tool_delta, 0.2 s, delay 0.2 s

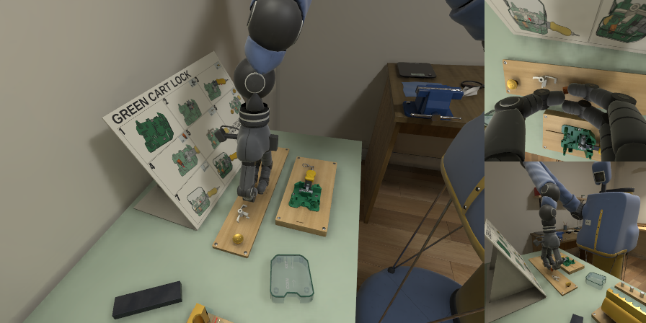R -7 437 437, -6 99 -13, 32 14 94, 0, tips 0 -12 159, 15 13 162, -15 6 158. Camera 475, -5 62 79, 100 8 0

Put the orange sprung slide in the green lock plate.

R480498481497500529500t500510494i500487493m500497498
